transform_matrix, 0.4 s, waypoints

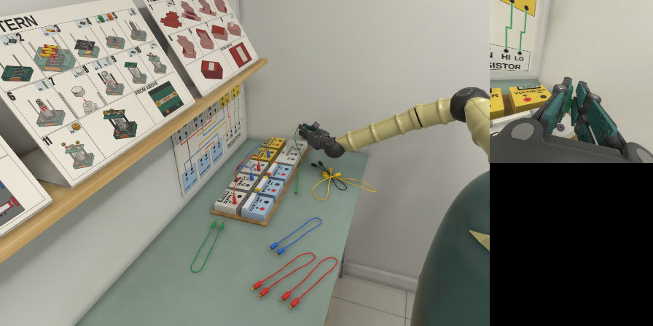R 1006 -490 947, 96 -26 -6, -26 -97 0, 11. Base. Camera 14 616 1647, 69 -52 -51, -63 -77 -6
matrix: 0.055 -0.257 0.965 1.006 -0.015 -0.966 -0.257 -0.490 0.998 -0.001 -0.057 0.947; gripper: 0.011
base: 0.000 0.000 0.000

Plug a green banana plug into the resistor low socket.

matrix: 0.050 -0.259 0.965 1.009 -0.017 -0.966 -0.258 -0.492 0.999 -0.004 -0.053 0.920; gripper: 0.000
base: 0.000 0.000 0.001
